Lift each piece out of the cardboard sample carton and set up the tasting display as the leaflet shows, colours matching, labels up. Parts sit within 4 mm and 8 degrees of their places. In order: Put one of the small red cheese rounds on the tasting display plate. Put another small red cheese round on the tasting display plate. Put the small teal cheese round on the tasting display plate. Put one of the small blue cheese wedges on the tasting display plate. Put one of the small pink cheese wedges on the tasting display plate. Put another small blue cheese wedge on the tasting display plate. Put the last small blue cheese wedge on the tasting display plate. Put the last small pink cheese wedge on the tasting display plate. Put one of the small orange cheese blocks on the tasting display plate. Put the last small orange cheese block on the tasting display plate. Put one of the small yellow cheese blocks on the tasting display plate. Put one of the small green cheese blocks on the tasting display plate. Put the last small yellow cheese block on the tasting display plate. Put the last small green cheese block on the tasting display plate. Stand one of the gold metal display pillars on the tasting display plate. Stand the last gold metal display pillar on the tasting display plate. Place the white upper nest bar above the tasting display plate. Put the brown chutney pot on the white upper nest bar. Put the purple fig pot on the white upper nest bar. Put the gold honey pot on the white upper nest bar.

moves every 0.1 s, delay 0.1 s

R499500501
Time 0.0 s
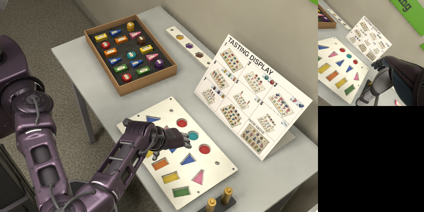C552 R508716375500600500581500558081t513490603i518589604m503590605r489590602l476588586e456665303

hold
Ri501500500r500491501l500498501
Rm501500500r500464495l502480506
Ri502500500m502500500r502446473l505455497
Rr502456456l506448474
Rr502478462l504466460
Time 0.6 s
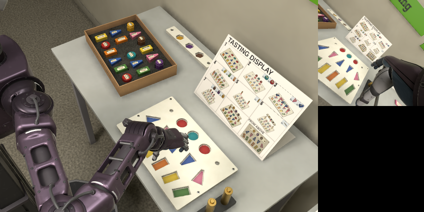C552 R508716375500600500581500558081t513490603i519589604m504590605r489555597l478567591e456665303

hold
Rr500500495l500500487
Rr500500498l501500498
R500502502r500501496l500500498
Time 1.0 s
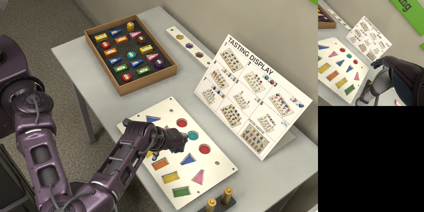C552 R508716375500600500581500558081t513489603i520589604m505590605r491533559l482533553e456665303

R500507502r500500498e500508500
R500514501r500500498e499516500
R500522501r500500499e499524499
R500527501e500523500
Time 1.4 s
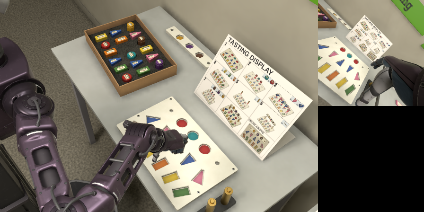C552 R508719375500600500581500558081t513489603i520589604m505590605r491533556l482533551e457668303

R500528501e500522500
R499526501e499523500
R499524501e499524500
R499523501e499524500
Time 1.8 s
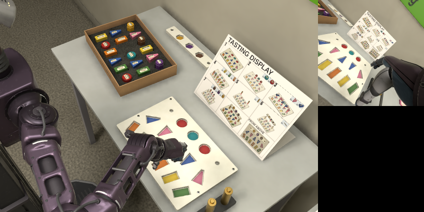C552 R508731375500600500581500558081t513489603i520589604m505590605r491533556l482533551e457680303

R500524501e500524500
R500522501e500522500
R500519501e499520499
R499517501e499518500
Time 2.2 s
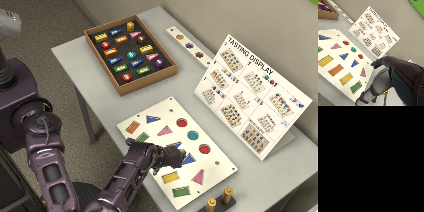C552 R508741375500600500581500558081t513489603i520589604m505590605r491533556l482533551e457689303

R499515501e499520500
Re499515500
hold
R499500502
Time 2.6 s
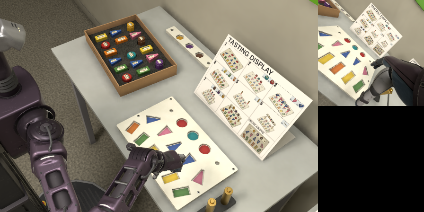C552 R508746375500600500581500558081t513489603i520589604m505590605r491533556l482533551e457695303

hold
hold
hold
R500500501
R501500503
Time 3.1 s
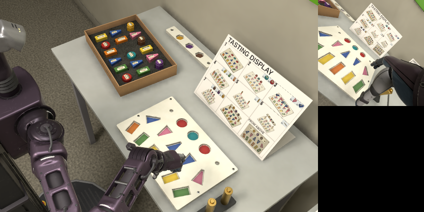C552 R508746375500600500581500558081t513489603i520589604m505590605r491533556l482533551e457695303

R503501507
R505503513501499501500
R507504520502498502500
R509505526503498502500
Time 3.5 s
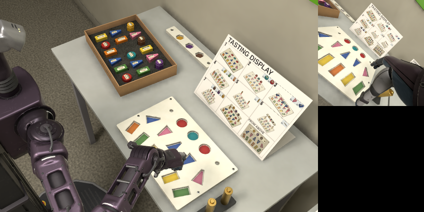C552 R509746378499600501581500559081t513489603i520589604m505590605r491533556l482533551e459696304

R510505533503497503500
R510506539503497503500
R510506546503496503500
R509506553502496503500
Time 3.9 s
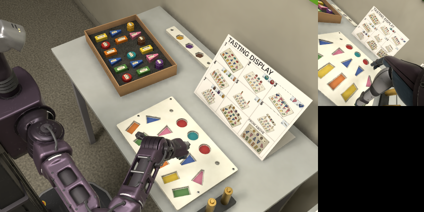C552 R513748390495600505578501562081t513489603i520589604m505590605r491533556l482533551e471700312

R506505560502495503500e540510543
R503504565502495503500
R498501568502495502500
R492501571501494502500e531505561
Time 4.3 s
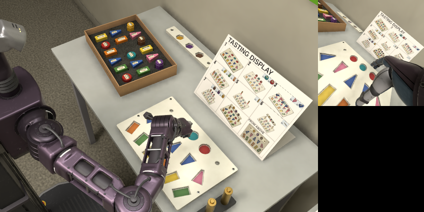C552 R516750414489599507574503567081t513489603i520589604m505590605r491533556l482533551e487704330

R487499574500494501500e526502565
R481497576500494500500e521498570
R475496576499494499500e514498571
R469495574499494498500e507497573
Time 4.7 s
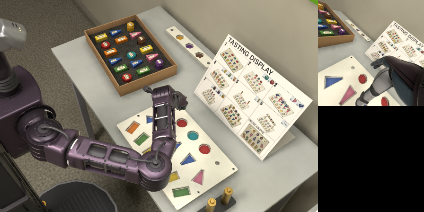C552 R512750444486599506568505573081t513489603i520589604m505590605r491533556l482533551e498705356

R464493571499494498500e500494571
R460494565499494497500e494493566
R457493560499494496500e489489562
R456493554499495496500e484489559
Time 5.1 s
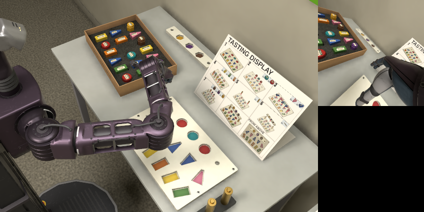C552 R498748473488599502561505579081t513489603i520589604m505590605r491533556l482533551e499703386

R456493548499496496500e481491553
R457493542500496496500
R459495535500496495500e478493541
R464495529500497496500e479492534
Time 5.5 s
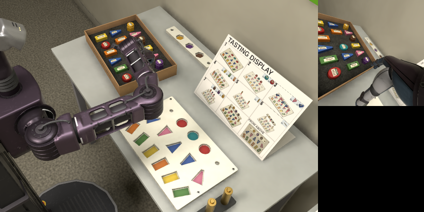C552 R479746495494600500556503583081t513489603i520589604m505590605r491533556l482533551e489699413

R469496523500498496500e480491529
R474497517501498497500e484493521
R480497512501498498500
R488497507
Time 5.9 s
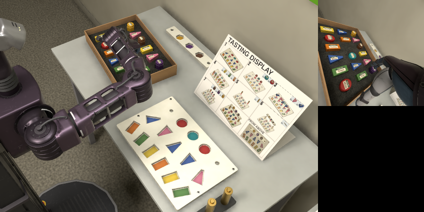C552 R468744504499600500553501585081t513489603i520589604m505590605r491533556l482533551e483696421

R494499503
hold
hold
hold
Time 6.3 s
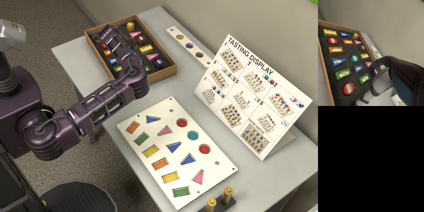C552 R465744506499600500552500585081t513489603i520589604m505590605r491533556l482533551e481696423

hold
hold
R498499499
hold
R498499499500500499500
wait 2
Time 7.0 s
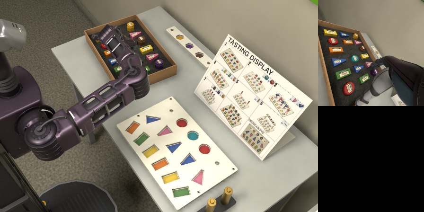C552 R465744505500600500552500585081t513489603i520589604m505590605r491533556l482533551e481696423

R498515500t500502501i500498501m500498500
R498531500t500512501i500485501m500488500
R498542500i500486501
R498543500t500512500i500489500m500488500
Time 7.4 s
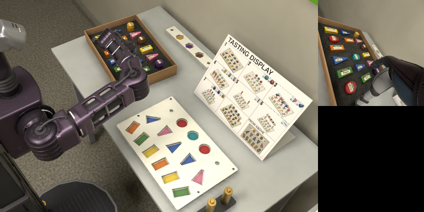C552 R465750505500600500552500585080t513493604i520585606m505586605r491533556l482533551e481699423

R498537500500500500500t500505501i500502500m500498500
R499527499t501519499i500493500m500491499r500501498l501500498e497515502
R499517499t500508500i500497500m500497500r500501500l500500499e498507501
R499510499t501519497i499490499m500491499r500501498l500500498
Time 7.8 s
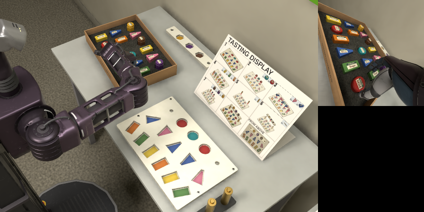C552 R465766505500600500552500585050t513511605i520573606m505573605r492534555l482533550e480709424

R499505500500500500500t499492500i500502500m500502501r500500501l500500501
R499501500m500502500
hold
Rt500494500
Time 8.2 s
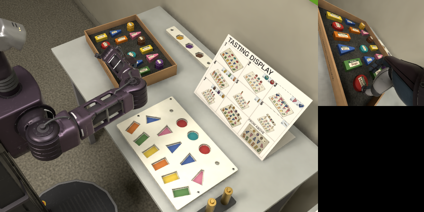C552 R464768505500600500552500585051t512509605i520572606m505573605r492534555l482533550e480710424

hold
R499506500
R499517500
R499522499
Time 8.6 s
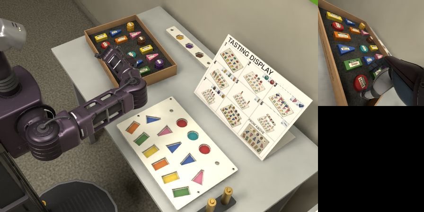C552 R465770505500600500552500585055t512505605i520573606m505573605r492534555l482533550e479712424

R499517499
R499511500e498512499
R499507500e499512497
Re499509498
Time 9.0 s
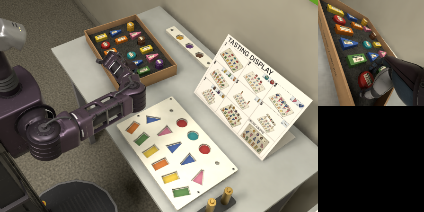C552 R465776505500600500552500585055t512505605i520573606m505573605r492534555l482533550e478717424

R499502499
hold
hold
R499500500t500511500i500490500m500488501
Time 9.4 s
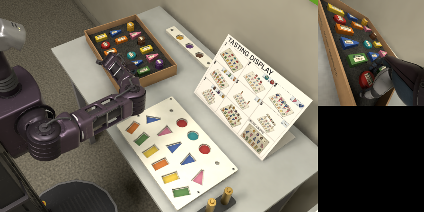C552 R464776505500600500552500585056t512505605i520573606m505574605r492534555l482533550e478718424

R499499500
Rt500511500i500490500m500489500
Rt500498500i500495500
Rt500505499i500496499m500497498l500500499
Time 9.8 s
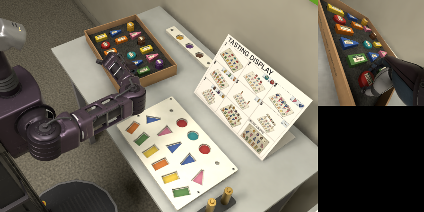C552 R465776505500600500552500585040t512512605i520565606m505565606r492534555l482533550e478718424

Rt501513498i499494499m500494498r500500497l501500498
R499498500t502521496i499493498m500493498
R499494500l501500498
R499484500t502520496i499490498m500491498r500500498l501500498
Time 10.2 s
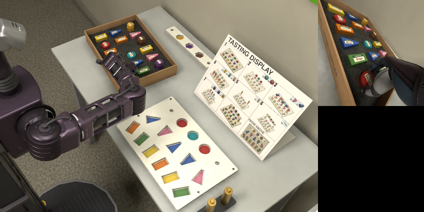C552 R464776505500600500552500585039t513513604i520564605m505564605r492534553l483533548e478718424

R501475498t501519496r500500498
R509467489r500500498l500500498
R518466479500499500500r500500498l500500498
R528476468e527483467
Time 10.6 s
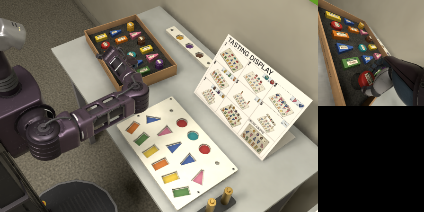C552 R467765503500600500552500585038t513513604i520564605m505564605r492534551l483533546e481713422

R534488462500499500500r500500498l500500498e528488459
R537496459500499500500e526493455
R536499459e522496454
R536500459499499500500r500501498l500501499e518498454
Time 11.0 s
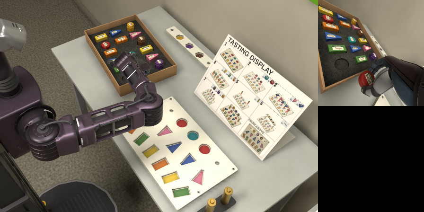C552 R483761485500600501551499586038t513513604i520564605m505564605r492534549l482533544e495707401

R536500459499498500500e515496452
R536499460e511497454
R535499460500499500500e508497455
R535500460500499500500e505496456
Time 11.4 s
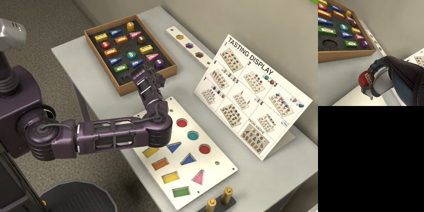C552 R497761470500600500549500587038t513513604i520564605m505564605r492535547l482534543e499706386

R536500459r500501499l500501500e503494456
R536499459499499500500
R536499459
R536498460500499500500
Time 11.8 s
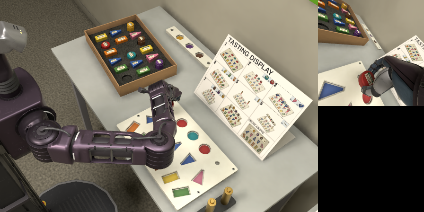C552 R512761453500600500548500588038t513513604i520564605m505564605r492535547l482535543e500705368

R536500460500499500500
R536500459500499500500e494495470
R536500460499499500500
R536500460
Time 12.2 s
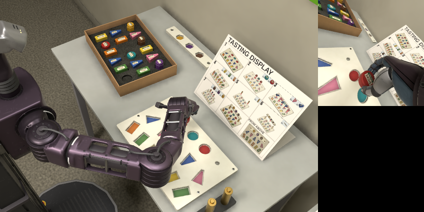C552 R529761434500600500546500589038t513513604i520564605m505564605r492535547l482535543e497703352

R535504461500499500500
R533512463500498499500
R528521469
R518526479
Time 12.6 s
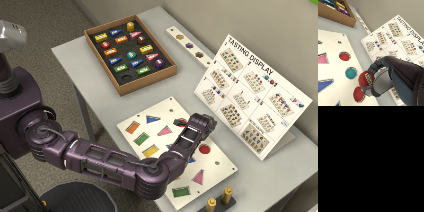C552 R542764421500600500545500589038t513513604i520564605m505564605r492535547l482535543e496705347

R508525490
R501519497500499500500
R499511500
R499506501
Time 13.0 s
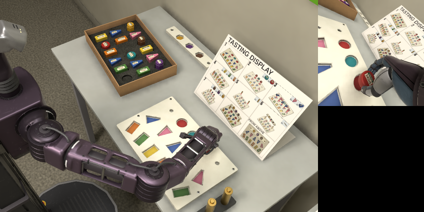C552 R546774416500600500544500590038t513513604i520564605m505564605r492535547l482535543e495710347

R499504501
R498502501
R498501500
hold
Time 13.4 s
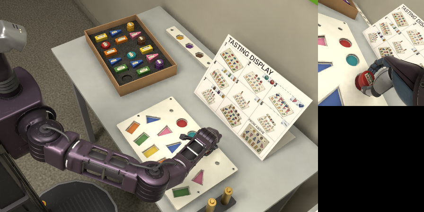C552 R546775417500600500544500590038t513513604i520564605m505564605r492535547l482535543e495711347

R499499500
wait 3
R498498502
hold
hold
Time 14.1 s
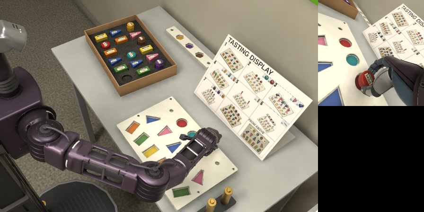C552 R546775417500600500544500590038t513513604i520564605m505564605r492535547l482535543e495711348

hold
R499504501500501499500
R498509501501501499500
R498513501501501499500
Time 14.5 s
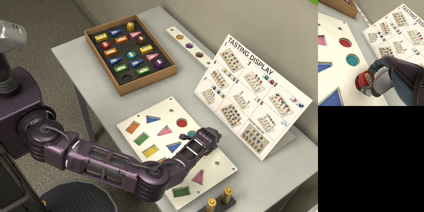C552 R545777417500600501544499590038t513513604i520564605m505564605r492535547l482535543e495712348

R498512500e500503502
hold
R499503501
hold
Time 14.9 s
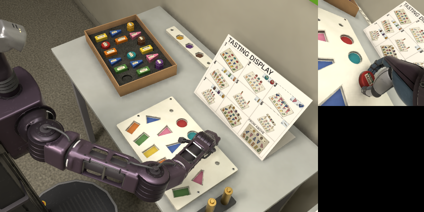C552 R545781417501600501545499589038t512513604i520563605m505564605r492535547l482535543e496713349

hold
Rt502515498i499493499m500493499
R499499500t501505500i500498500m500498500
Rt500499500i500501500m500501500
R498497501t500497500i500503500m500503500
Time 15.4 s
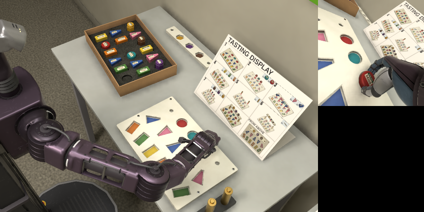C552 R546780417501600501545499589039t512512604i520564605m505564606r492535547l482535543e496713349

R498486501t500495500i500505500m500505500
R497473501t500492500i500509500m500509500r500500503l500500501
R492461506t500495500r500499503l500499505
R483456514m500504500r500498506l500499504
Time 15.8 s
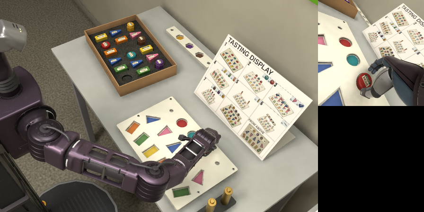C552 R545775417501600501545498589049t512507604i520569605m505569606r492535547l482535543e495710347

R472462523i500501500r500500504l500499502
R463475530r500500503l500500501e502486503
R458487535500499501500r500500503l501499503e504490510
R455494538
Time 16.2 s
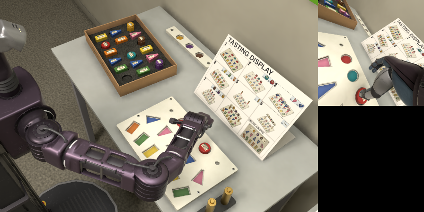C552 R533760427501600501545498589056t512504604i520573605m505573606r492534553l481534547e496703347

R455499537
R455500537
R455499537500499500500
R454499538
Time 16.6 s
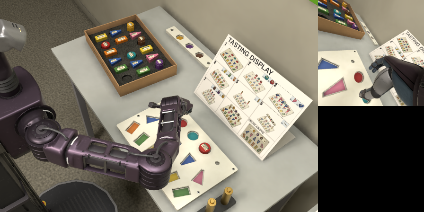C552 R517759441501600501544499590056t512504604i520573605m505573606r492534555l482533550e498703354

R455500537e505501538
R455500537
R455499537499499501500
R455499537
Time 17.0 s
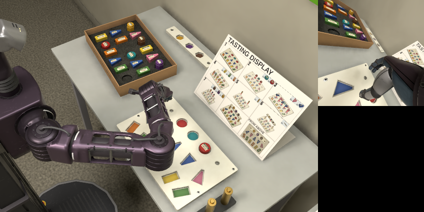C552 R499759456501600501544499590056t512504604i520573605m505573606r492534555l482533550e500704369

R455500538
R455500537e492503549
R455499537
R458499534500499500500
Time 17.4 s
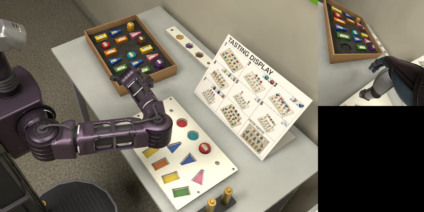C552 R481760471500600500543500590056t512504604i520573605m505573606r492534555l482533550e498706389

R464500529
R473500521
R484499512
hold
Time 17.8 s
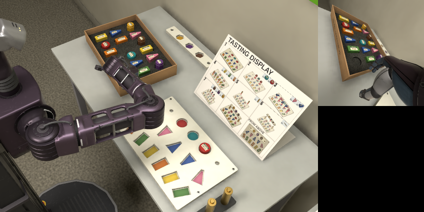C552 R466759484500600499542501591056t512504604i520573605m505573606r492534555l482533550e492708406

hold
hold
hold
hold
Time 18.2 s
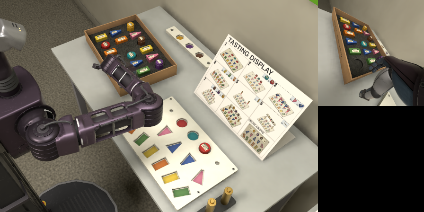C552 R465759484500600500542501591056t512504604i520573605m505573606r492534555l482533550e492708406

R499501500
hold
hold
hold
B501503501
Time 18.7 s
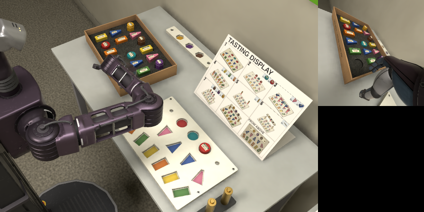C552 R465760484500600500542501591056t512504604i520573605m505573606r492534555l482533550e492708406

B505510504
R499500501 B510522507
B516534511
B520544515
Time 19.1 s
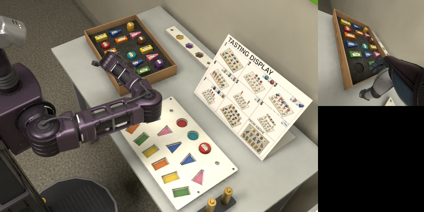C552 R462759494500600500540500591056t512504604i520573605m505573606r492534555l482533550e490708417

B523550517
B525556519
B527559520
B527560520
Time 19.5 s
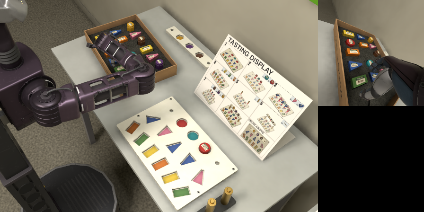C552 R453760519500600500536500593056t512504604i520573605m505573606r492534555l482533550e486708439

B525557519
B523554518
B520546516
B517536513
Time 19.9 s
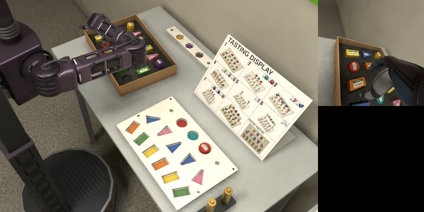C552 R440760549500600499531501595056t512504604i520573605m505573606r492534555l482533550e477708470

R500499497501500500500 B512525509
B507513504
hold
hold
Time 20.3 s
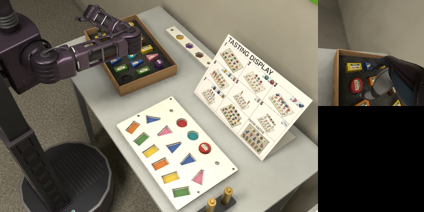C552 R435760560500600500529500596056t512504604i520573605m505573606r492534555l482533550e473708486

hold
hold
hold
hold
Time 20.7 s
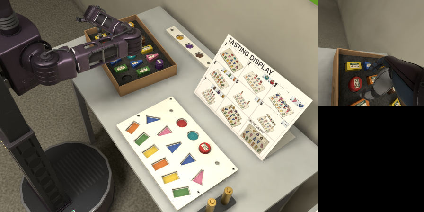C552 R435760559500600500529500596056t512504604i520573605m505573606r492534555l482533550e473708485

hold
hold
R498507501
R497514501
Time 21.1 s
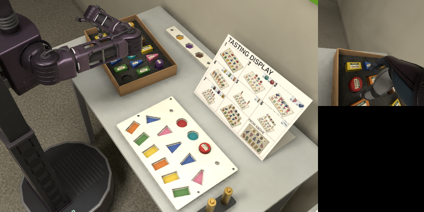C552 R435760559500600500529500596056t512504604i520573605m505573606r492534555l482533550e473708485

R497516501
R498514500
R499511500
R499508500
